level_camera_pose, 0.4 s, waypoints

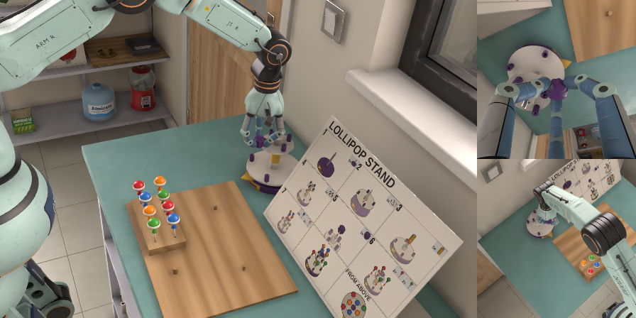R 103 763 1059, -1 100 -1, -90 0 43, 23, tips 0 -18 146, 17 9 146, -18 10 146. Base. Camera 911, 4 61 79, 100 -6 0
R526691515499600499410500543023t500500500i500500500m500500500 B500500500

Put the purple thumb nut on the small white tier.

R536683523500600500401500516008t500516491i479489487m522489487
